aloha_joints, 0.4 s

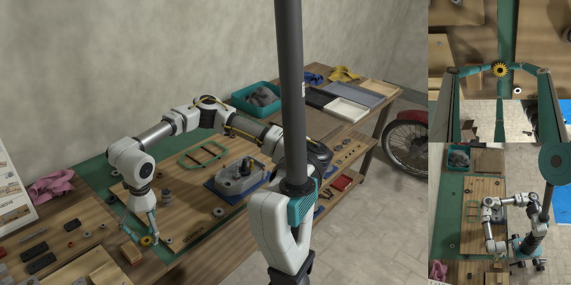R joints 111 0 -91 91 -82 89 40, 432 188 27, 0 0 -100, -63 -77 0, 48, tips 0 -30 200, 26 15 200, -26 15 200. Torso joints 183. Base. Camera -138 632 872, 48 -67 -56, -80 -60 3
[1.939, -0.006, -1.585, 1.583, -1.433, 1.551, 0.704, 0.27, 0.000, -0.030, 0.200, 0.026, 0.015, 0.200, -0.026, 0.015, 0.200, 0.183, 0.000, 0.000, 0.000]

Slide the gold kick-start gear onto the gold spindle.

[1.926, -0.007, -1.596, 1.581, -1.446, 1.540, 0.701, 0.28, 0.000, -0.031, 0.200, 0.027, 0.015, 0.200, -0.026, 0.015, 0.200, 0.183, 0.000, 0.000, 0.000]
